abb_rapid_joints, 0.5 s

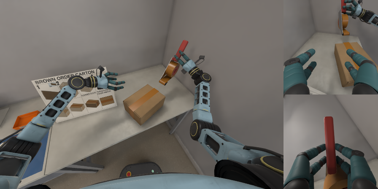R joints 33 10 21 70 97 -48 39, 708 -319 1168, 86 42 28, 50 -65 -56, 15, tips 18 -16 129, 19 15 131, -19 16 131, -19 -15 130. L joints 37 41 -35 96 89 -48 51, 589 89 1086, 45 -79 -41, -87 -49 0, 76, tips 19 46 131, 19 -46 131, -19 -46 131, -19 46 131. Torso joints 788. Base. Head -6 50. Camera 132 -9 1483, 64 -7 -77, -10 -99 0
T_ROB_R: MoveAbsJ [32.6,9.7,21.0,69.9,96.7,-48.0,39.3], vmax, fine, tool0;
T_ROB_R: g_MoveTo 14.7;
T_ROB_R: Set_thumb [18.3,-16.2,129.4];
T_ROB_R: Set_index [18.6,14.7,130.6];
T_ROB_R: Set_middle [-18.6,16.0,131.2];
T_ROB_R: Set_ring [-18.6,-14.8,129.7];
T_ROB_L: MoveAbsJ [37.0,40.6,-35.3,96.3,89.3,-47.8,51.2], vmax, fine, tool0;
T_ROB_L: g_MoveTo 76.4;
T_ROB_L: Set_thumb [18.7,46.4,131.3];
T_ROB_L: Set_index [18.6,-46.2,131.2];
T_ROB_L: Set_middle [-18.6,-46.2,130.8];
T_ROB_L: Set_ring [-18.6,46.2,131.1];
Set_torso [787.9];
Set_base [0.0,0.0,0.0];
Set_head [-6.0,50.0];

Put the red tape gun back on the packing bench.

T_ROB_R: MoveAbsJ [32.5,9.6,20.8,70.2,96.5,-47.7,39.8], vmax, fine, tool0;
T_ROB_R: g_MoveTo 0.0;
T_ROB_R: Set_thumb [18.1,12.7,113.4];
T_ROB_R: Set_index [18.6,-27.9,99.3];
T_ROB_R: Set_middle [-18.6,-27.7,98.8];
T_ROB_R: Set_ring [-18.6,29.8,92.8];
T_ROB_L: MoveAbsJ [36.9,40.7,-35.2,96.5,89.4,-47.7,51.2], vmax, fine, tool0;
T_ROB_L: g_MoveTo 76.6;
T_ROB_L: Set_thumb [18.7,46.6,131.3];
T_ROB_L: Set_index [18.6,-46.5,131.2];
T_ROB_L: Set_middle [-18.6,-46.2,130.7];
T_ROB_L: Set_ring [-18.6,46.0,130.9];
Set_base [0.0,0.0,2.3];
